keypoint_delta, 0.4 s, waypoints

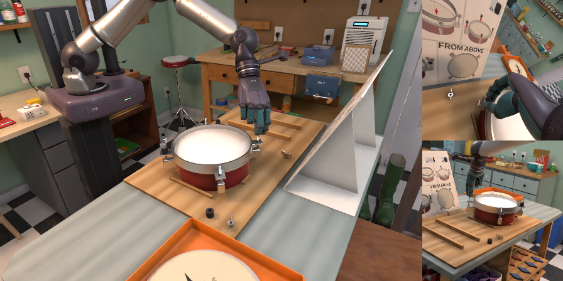R 112 348 656, 0 100 -1, 13 -1 -99, 9, tips 15 33 124, 24 57 125, 6 57 125, -10 43 56, -22 41 51. Base. Camera 469, -2 50 87, 100 5 0

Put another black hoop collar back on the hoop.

R495501495501500493499500511t502508497i498493498m500497499r500500500l501499501 B500500500
